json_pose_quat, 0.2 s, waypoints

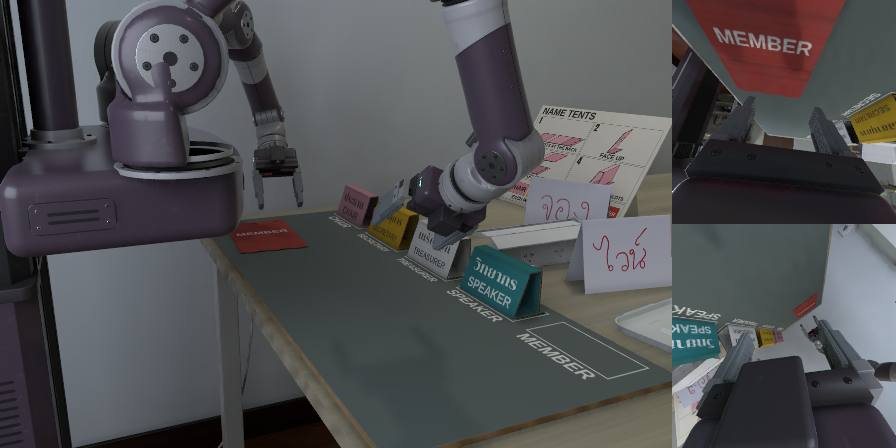R 401 -85 159, -11 80 -59, -89 18 41, 94. L 358 415 92, -8 -63 -77, 99 -13 0, 76. Base. Camera -26 -829 400, 37 89 -27, 92 -38 0
{"right": {"position": [0.401, -0.085, 0.159], "rotation": [0.194, -0.493, 0.744, 0.407], "gripper": 0.094}, "left": {"position": [0.358, 0.415, 0.092], "rotation": [0.223, 0.708, 0.619, -0.255], "gripper": 0.076}, "base": [0.000, 0.000, 0.000]}

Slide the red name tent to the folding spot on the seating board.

{"right": {"position": [0.402, -0.079, 0.159], "rotation": [0.192, -0.494, 0.745, 0.405]}, "left": {"position": [0.358, 0.421, 0.089], "rotation": [0.225, 0.707, 0.619, -0.257]}, "base": [0.000, 0.045, 0.037]}
